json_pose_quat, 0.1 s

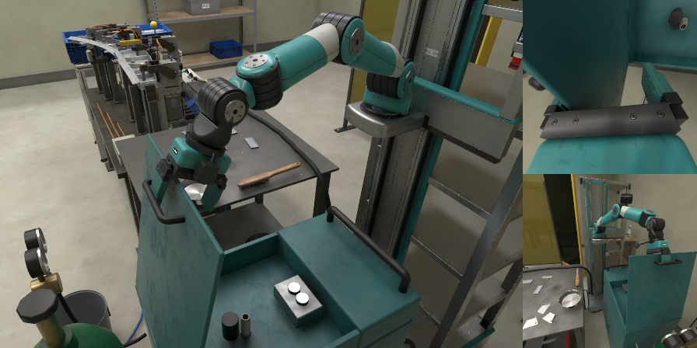R 907 89 440, 46 0 -89, -89 0 -46, 92. Camera 1040 620 851, -40 -73 -56, -88 48 1
{"arm": {"position": [0.907, 0.089, 0.440], "rotation": [0.168, -0.686, 0.688, -0.168], "gripper": 0.092}}

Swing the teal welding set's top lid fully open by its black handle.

{"arm": {"position": [0.929, 0.089, 0.440], "rotation": [0.180, -0.683, 0.685, -0.179], "gripper": 0.094}}
